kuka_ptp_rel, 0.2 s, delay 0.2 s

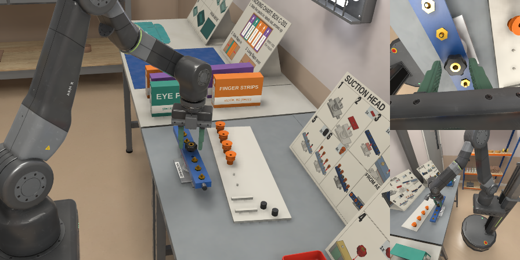R joints -32 37 89 0 55 140, 504 199 96, -1 0 -100, 95 -31 -1, 44. Torso joints 476. Base. Camera 226 -861 809, 22 83 -52, 97 -24 4

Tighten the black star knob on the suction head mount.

PTP_REL {A1 -0.07, A2 0.38, A3 0.40, A4 -0.12, A5 -0.98, A6 -0.86}
GRIP(45.8)
